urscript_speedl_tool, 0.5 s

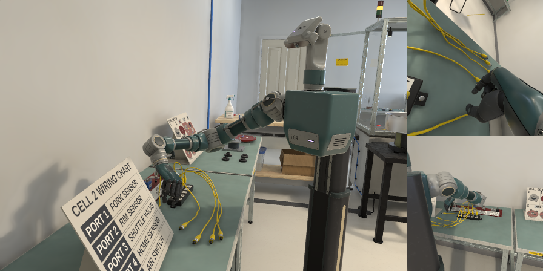R -115 473 1167, -13 97 -22, 85 -1 -53, 13, tips 15 27 124, 16 67 126, 6 44 74, -10 40 66, -21 39 60. Base. Camera 535, 1 18 98, 100 -3 0

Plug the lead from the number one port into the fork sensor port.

speedl(in_tool([-0.100, 0.008, -0.017, -0.27, -0.62, -0.59]), a=5)
rq_move(221)
set_thumb([0.000, 0.000, 0.000])
set_index([0.000, 0.000, 0.000])
set_middle([0.000, 0.000, 0.000])
set_ring([0.000, 0.000, 0.000])
set_little([0.000, 0.000, 0.000])
set_base([0.000, 0.000, 0.000])
